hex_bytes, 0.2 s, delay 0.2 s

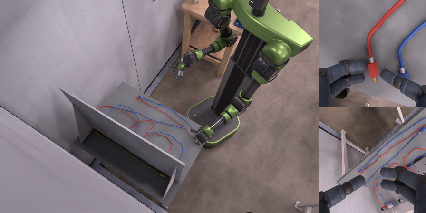R 69 1628 1011, -42 81 -41, 37 -26 -89, 24, tips 0 -21 130, 12 20 130, -12 20 131. L 252 1836 572, -9 100 -4, 35 7 93, 24, tips 0 21 129, 12 -20 131, -12 -20 131. Base. Camera 2692, -3 91 42, 100 3 0

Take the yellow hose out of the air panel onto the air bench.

800800800800800800CE58008008008008008008008008007FF8827038A28158BBCEE800800800800800800800800800800800800
